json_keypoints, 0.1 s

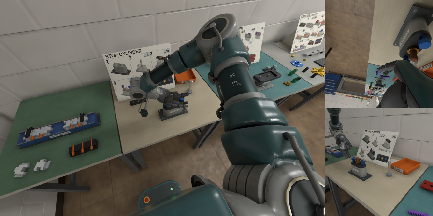R 419 -251 228, -39 -91 14, 20 -23 -95, 96, tips 15 -12 123, 24 105 124, 6 106 125, -10 40 66, -21 39 60. Base. Head -20 55. Camera 122 -28 671, 54 -20 -82, -34 -94 0
{"arm": {"points": [465.9, -142.4, 211.1, 407.2, -238.0, 283.0, 430.0, -264.8, 172.5], "thumb": [15.1, -12.3, 123.0], "index": [23.7, 105.4, 124.3], "middle": [5.9, 106.1, 125.3], "ring": [-9.6, 40.1, 66.0], "little": [-21.0, 39.2, 59.6]}, "base": [0.0, 0.0, 0.000], "head": [-0.350, 0.958]}

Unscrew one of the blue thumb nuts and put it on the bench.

{"arm": {"points": [486.9, -141.1, 217.6, 392.6, -220.9, 267.4, 441.7, -256.5, 168.6], "thumb": [14.9, -11.9, 123.1], "index": [23.1, 105.6, 124.3], "middle": [5.9, 106.2, 125.3], "ring": [-9.5, 40.1, 66.6], "little": [-20.8, 39.4, 59.5]}, "base": [0.0, -0.1, 0.000]}
